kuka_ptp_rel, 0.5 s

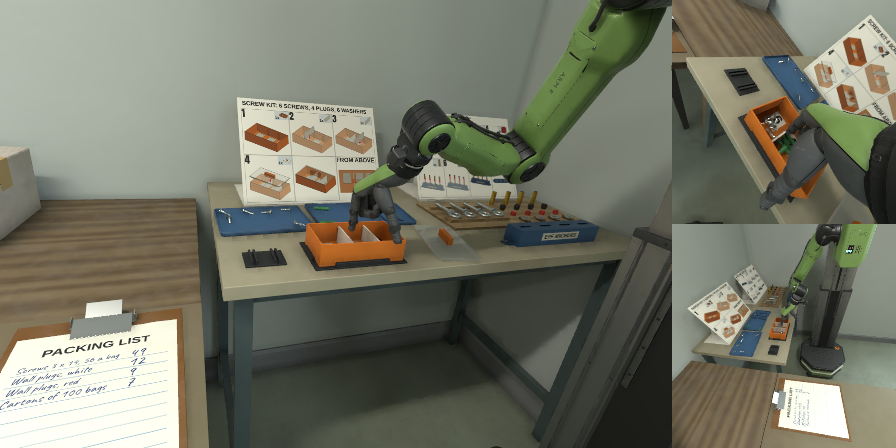R joints -12 29 122 -102 72, 342 -340 882, -12 10 -99, 42 -90 -14, 69, tips 16 -11 123, 15 101 125, 6 44 74, -10 40 66. Torso joints 790. Base. Camera 661 248 1156, -35 -86 -37, -94 34 11

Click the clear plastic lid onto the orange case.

PTP_REL {A1 -10.28, A2 7.55, A3 7.96, A4 -2.67, A5 12.99}
GRIP(55.0)
SET_thumb({thumb_x 0.0, thumb_y 11.8, thumb_z 1.9})
SET_index({index_x -1.1, index_y -8.1, index_z 1.7})
